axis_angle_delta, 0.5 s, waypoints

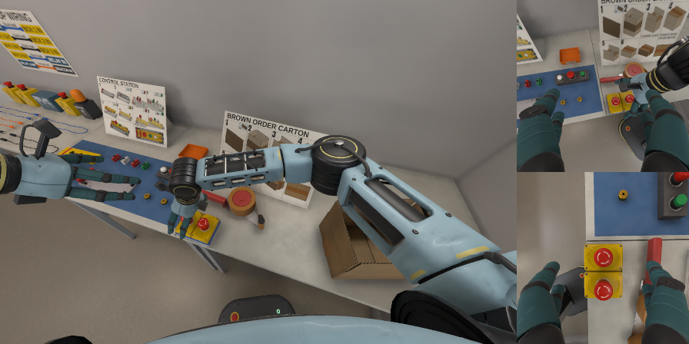R 400 186 984, 12 28 -95, 91 -41 0, 112, tips 19 -66 131, 19 66 131, -19 66 131, -19 -66 131. L 400 294 1185, 53 -38 -76, -57 -82 1, 112, tips 18 66 131, 19 -66 131, -19 -66 131, -19 66 131. Base. Head -6 50. Camera 129 -5 1486, 64 -7 -77, -10 -99 0

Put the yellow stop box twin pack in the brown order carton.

right position: 0.1 -0.3 -9.7; rotation: -0.67 -0.72 -0.17 0.3; middle: 0.0 0.0 0.0; ring: 0.0 -0.1 0.0
left position: 0.0 0.0 0.0; rotation: 0.30 0.06 -0.95 0.1; gripper: 11.2; thumb: 0.0 0.0 0.0; index: 0.0 0.0 0.0; middle: 0.0 0.0 0.0; ring: 0.0 0.0 0.0
base: 0.0 0.0 0.0
